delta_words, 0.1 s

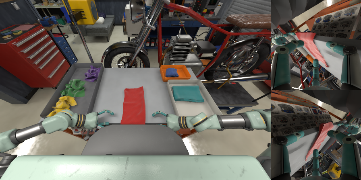R 123 571 184, -75 64 19, -61 -77 16, 74, tips 0 -45 146, 39 22 147, -39 22 146. L -158 567 192, 75 63 19, -63 77 -8, 71, tips 0 41 146, 39 -23 147, -39 -22 147. Base. Head 0 52. Camera 1490, 0 79 61, 100 0 0

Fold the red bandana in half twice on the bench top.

R right 5 down 5 near 3 tipaway 1 tipleft 2 open 1t500500500i500500500m500500500 L down 7 near 15 tipnear 3 ccw 4 tipright 3 open 3t500504501i500500500m500500500 E500500
